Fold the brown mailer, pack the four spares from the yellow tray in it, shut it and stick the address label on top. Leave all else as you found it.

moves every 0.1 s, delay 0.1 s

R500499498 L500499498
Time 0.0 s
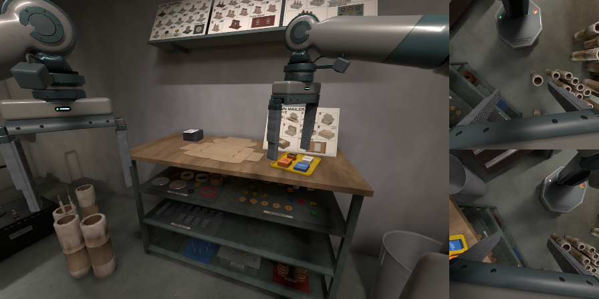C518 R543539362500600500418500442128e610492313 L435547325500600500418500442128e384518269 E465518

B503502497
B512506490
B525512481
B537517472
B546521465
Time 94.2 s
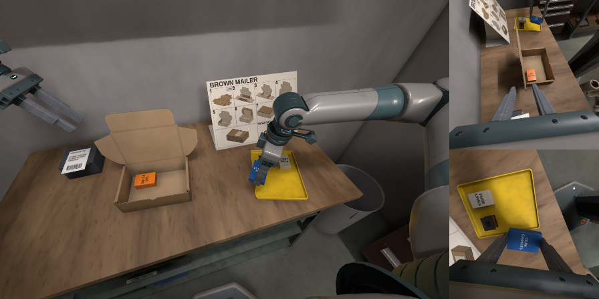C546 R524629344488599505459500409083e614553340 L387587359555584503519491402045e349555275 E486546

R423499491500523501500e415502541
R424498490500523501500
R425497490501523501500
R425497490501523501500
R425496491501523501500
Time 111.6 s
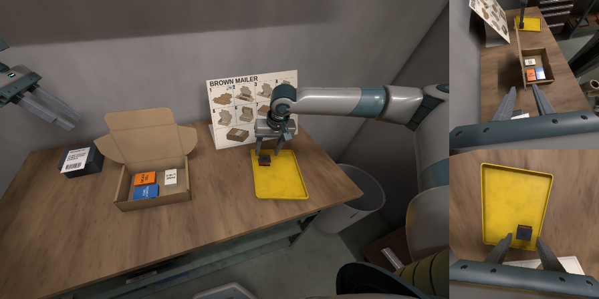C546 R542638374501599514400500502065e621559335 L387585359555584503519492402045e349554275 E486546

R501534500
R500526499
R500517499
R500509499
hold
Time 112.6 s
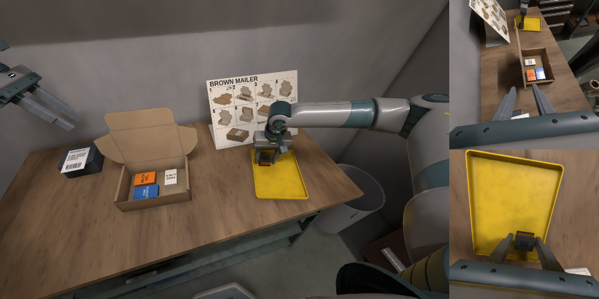C546 R543648374500599514400500502047e620563335 L387586359555584503519491402045e349554275 E486546

R500499499500500500500
hold
R500499499
R500495499
R501476500
R499454499
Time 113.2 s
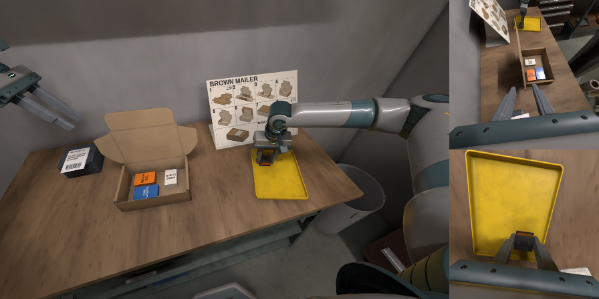C546 R543648374500599514400500502048e620563335 L387586359555584503519491402045e349554275 E486546

R489441495500499500500e494473506
R475442487500498500500
R457458480500497500500
R443475475500496500500
R433487473500495500500e445495532
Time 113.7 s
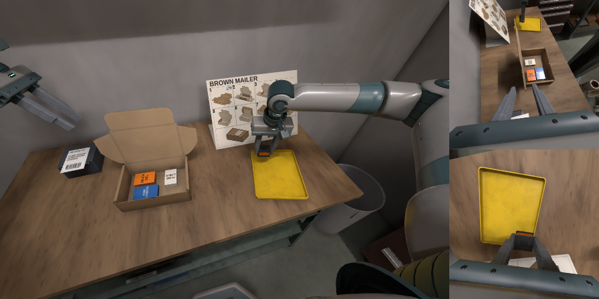C546 R534629371500599514400500500048e614554340 L387585359555584503519492402045e349554275 E486546

R429492472500495500500e439498532
R428494470500495500500e434497531
R429495469500495500500e432499527
R431495469500495500500e431499523
R432496470500495501500e431500520
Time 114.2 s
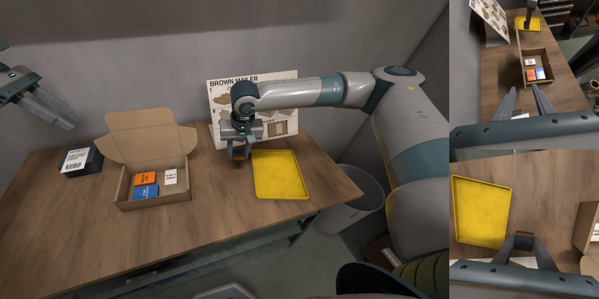C546 R510627361500599514400500494048e594553349 L387585359555584503519491402045e349554275 E486546

R432497470500495501500
R432498470500495501500
R432498470500495501500
R432498470500495501500
R431497470500495501500e425501500
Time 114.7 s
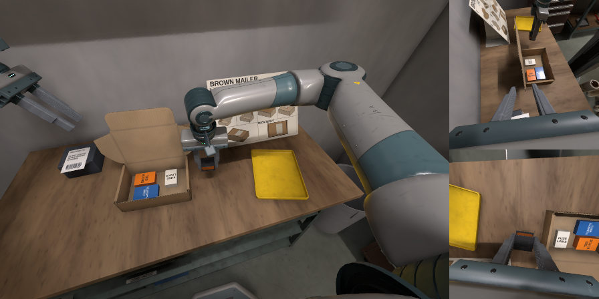C546 R482626349499599514401500488048e567553355 L387586359555584503519491402045e349554275 E486546

R432497470500495501500e426499496
R436500474
R444505479500497501500
R462505486
R480503492
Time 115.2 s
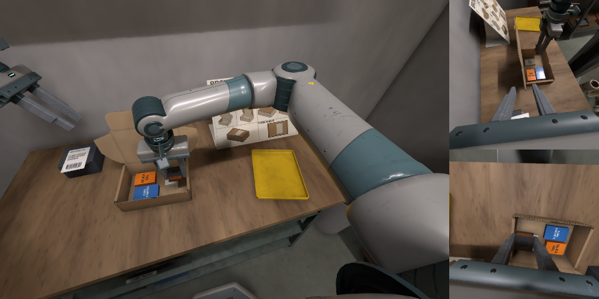C546 R456626339498599513402500482048e539554354 L388585359555584503519492402045e349554275 E486546

hold
hold
hold
hold
R500517499501500500500
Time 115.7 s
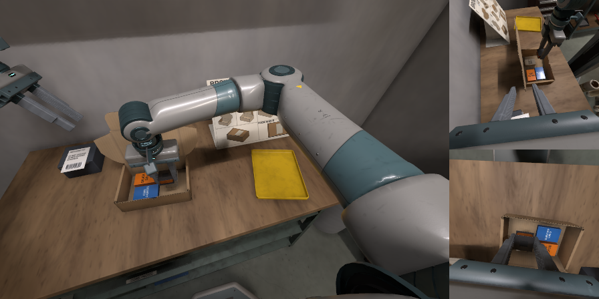C546 R451627337497599513402499481048e534555353 L388585359555584503519492402045e349554275 E486546

R500535499
R501548499
R501549500
R501540499e498525497
R501529499
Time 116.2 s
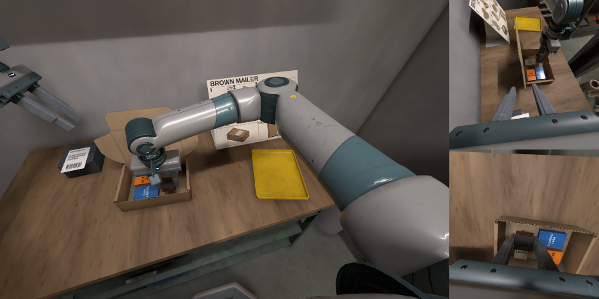C546 R451641337497599514402500481048e533565352 L388585359555584503519491402045e349554275 E486546

R501518499
R501510499
hold
R502501499500500500514
R501500499500500500509
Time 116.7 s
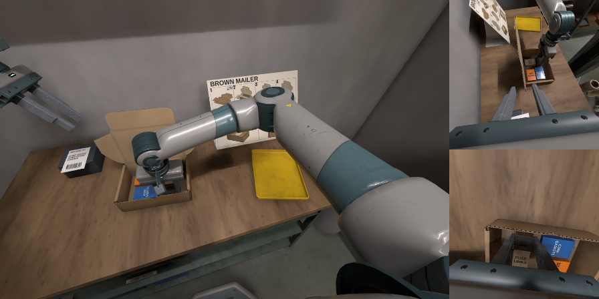C546 R451648338497599514402500481048e533568352 L388586359555584503519492402045e349554275 E486546

R501499499
hold
hold
hold
R502495499
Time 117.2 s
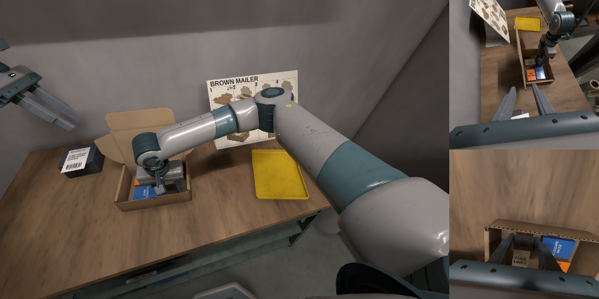C546 R451648337497599514402500481057e533568352 L388586359555584503519492402045e349554275 E486546

R502476496
R502454494
R503437493e499462503
R505432495500501500500e501457503
R511444500498507500500
